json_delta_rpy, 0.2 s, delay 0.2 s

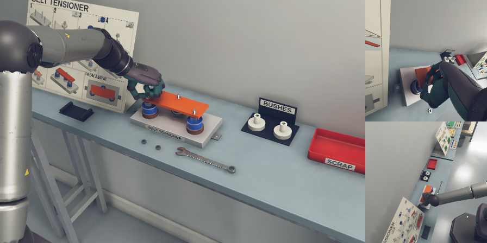R 619 77 957, -1 0 -100, 74 -68 -1, 2, tips 18 34 106, 19 58 107, 7 44 71, -9 40 63, -21 39 57. Base. Camera -100 -523 1641, 64 43 -64, 52 -85 -6

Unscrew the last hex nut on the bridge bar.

{"arm": {"position": {"x": 0.2, "y": 0.3, "z": -0.9}, "rotation": {"roll": -0.1, "pitch": 0.2, "yaw": 18.3}, "grip": 0.00, "middle": {"middle_x": 0.0, "middle_y": 0.0, "middle_z": -1.8}, "ring": {"ring_x": 0.1, "ring_y": -0.1, "ring_z": -2.3}, "little": {"little_x": 0.4, "little_y": 0.6, "little_z": -1.2}}}
